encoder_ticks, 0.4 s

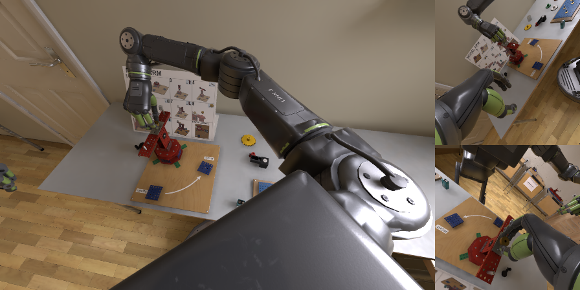R joints 91 9 -84 51 124 -102 -97, 493 -18 1021, -2 0 -100, -81 58 2, 16, tips 15 29 124, 24 60 125, 6 59 125, -10 42 56, -22 41 51. L joints 84 83 -66 109 118 -78 -38, 388 329 1083, 0 0 -100, -42 91 0, 40, tips 15 -19 125, 23 -74 125, 6 -75 126, -10 -40 66, -21 -39 60. Torso joints 428. Base. Head -30 55. Camera 86 -33 1386, 49 -29 -82, -50 -87 0
3078,2151,1090,2630,3463,890,946,16,15,29,124,24,60,125,6,59,125,-10,42,56,-22,41,51,3007,2996,1298,3285,3391,1159,1617,40,15,-19,125,23,-74,125,6,-75,126,-10,-40,66,-21,-39,60,428,0,0,2048,1709,2675

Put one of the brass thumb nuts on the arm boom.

3073,2154,1090,2636,3461,897,951,1,17,44,119,22,51,122,6,53,122,-10,42,56,-21,41,51,3007,2996,1298,3285,3391,1159,1617,40,15,-18,125,23,-75,125,6,-75,125,-10,-40,66,-21,-39,60,428,0,0,2048,1709,2675
